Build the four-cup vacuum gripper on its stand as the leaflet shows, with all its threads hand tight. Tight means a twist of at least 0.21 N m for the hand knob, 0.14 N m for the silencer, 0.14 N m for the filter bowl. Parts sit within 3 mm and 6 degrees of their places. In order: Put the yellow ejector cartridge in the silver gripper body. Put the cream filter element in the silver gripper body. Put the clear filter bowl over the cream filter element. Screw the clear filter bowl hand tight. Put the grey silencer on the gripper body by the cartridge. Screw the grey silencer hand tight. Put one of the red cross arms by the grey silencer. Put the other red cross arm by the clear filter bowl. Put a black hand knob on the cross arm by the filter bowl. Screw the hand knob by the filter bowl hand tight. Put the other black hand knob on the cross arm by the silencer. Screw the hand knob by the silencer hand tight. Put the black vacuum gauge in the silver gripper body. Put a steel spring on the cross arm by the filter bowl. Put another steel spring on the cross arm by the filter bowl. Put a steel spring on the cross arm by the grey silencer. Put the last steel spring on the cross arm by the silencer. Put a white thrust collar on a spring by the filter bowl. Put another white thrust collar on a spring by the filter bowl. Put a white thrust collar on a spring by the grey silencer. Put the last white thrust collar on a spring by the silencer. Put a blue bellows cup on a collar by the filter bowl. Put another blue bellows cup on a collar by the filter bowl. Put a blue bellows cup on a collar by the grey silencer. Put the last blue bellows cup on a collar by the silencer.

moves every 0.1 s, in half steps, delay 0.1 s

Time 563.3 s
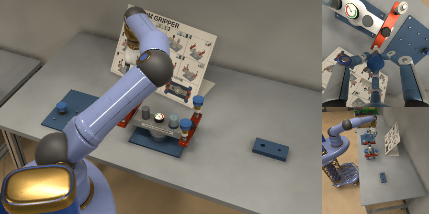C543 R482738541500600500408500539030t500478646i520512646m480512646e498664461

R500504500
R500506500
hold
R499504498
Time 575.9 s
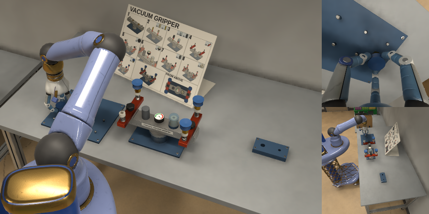C543 R407777547500600500408500539030t500480647i521513646m479512646e465678501

hold
hold
R502492499
R502482499
R500468500
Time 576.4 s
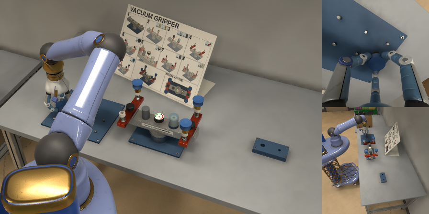C543 R407776547500600500408500539029t500480646i521512646m480512646e465677501

R500452500
R503436497
R511424495
R526418484
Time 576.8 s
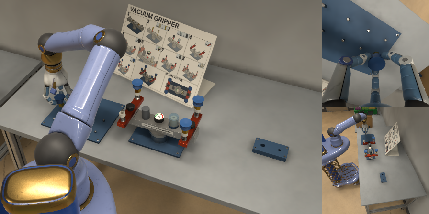C543 R408765547500600501408500539029t500480646i521512646m480512646e466672498

R544414474
R559420467
R568430463
R575436458
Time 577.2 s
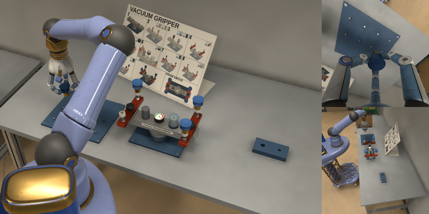C543 R418748542500600501408500539029t500480646i521512646m480512646e472662487

R579442457
R581452457
R587464455
R590474452
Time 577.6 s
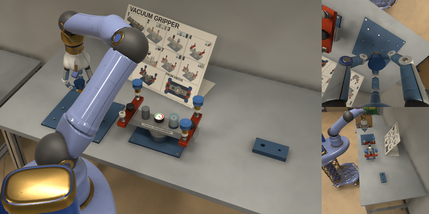C543 R434736533500600501408500539029t500480646i521512646m480512646e482654471

R589484450
R589492448e543502420
R589496450e541508423
R584500454e533510429
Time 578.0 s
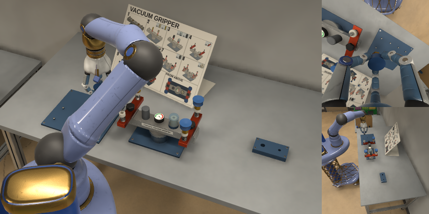C543 R453733522500600501408500539029t500480646i521512646m480512646e491652453

R577504458
R562510464
R546516473
R524518484
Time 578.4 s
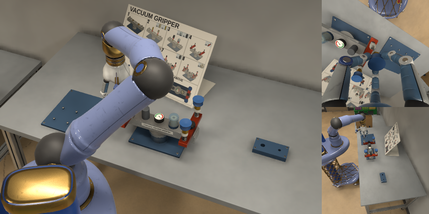C543 R468735514500600501408500539029t500480646i521512646m480512646e497654439

R506516494
hold
R498502501
R500500500
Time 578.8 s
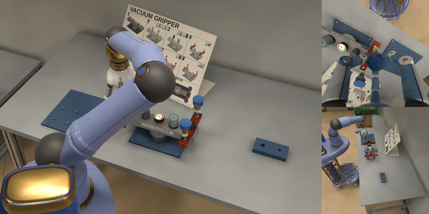C543 R470738512500600500408500539029t500480646i521512646m480512646e498655437

hold
Rt500512495i483491492
R502500499501500502500
R501502498
R501502498503500503500
R501502498503500503500
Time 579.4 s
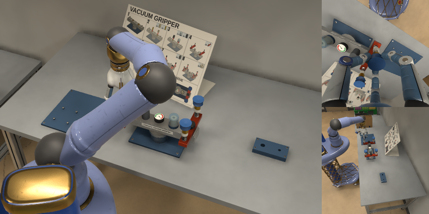C543 R470738512499600501408499539029t500480646i521513646m479512646e499656437

hold
R500502500
hold
R498504501
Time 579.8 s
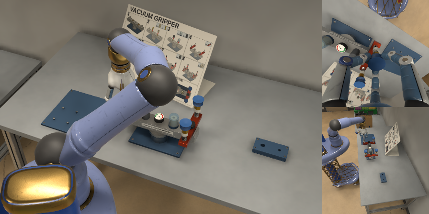C543 R470738512498600502408497539029t500480646i521513646m479512646e499656435

R500504500
R500506500
R500506500
R500504500
